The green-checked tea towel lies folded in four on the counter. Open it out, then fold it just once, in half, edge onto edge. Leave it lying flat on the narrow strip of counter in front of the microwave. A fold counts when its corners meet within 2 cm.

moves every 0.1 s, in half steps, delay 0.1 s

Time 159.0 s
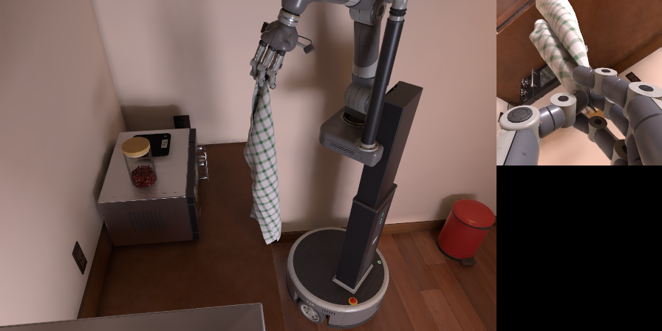C540 R508639509467594489452473416000t500498672i530501674m500519680r470500673e600609581

R470490554494524503500
R472486558494522503500
R471488560494522503500
R470492559494522503500
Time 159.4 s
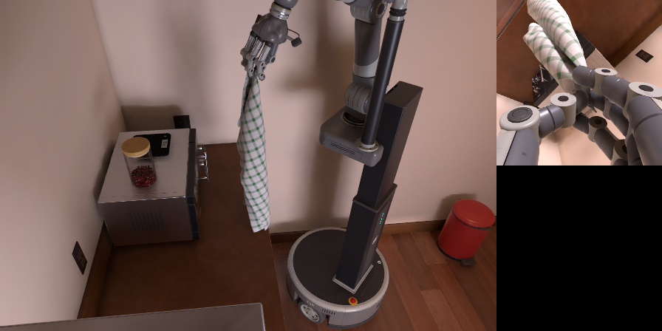C540 R501637521463593490439468428000t500498672i530501674m500519680r470500673e602608585

R469494556494520503500
R471494557494520503500
R471496560495518502500
R473498556495516502500
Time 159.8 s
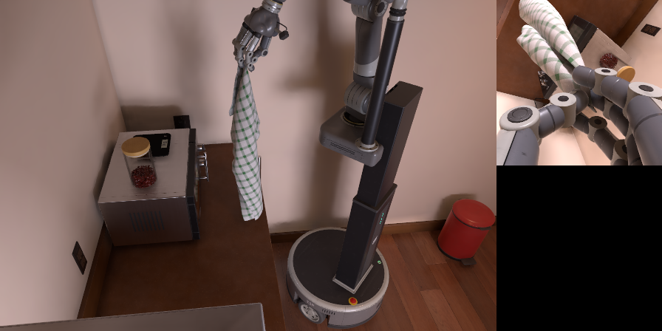C540 R494636534460591492429463440000t500498672i530501674m500519680r470500673e603608588

R473498556494516503500
R478500556494516503500
R482502561495514502500
R481500567495514502500
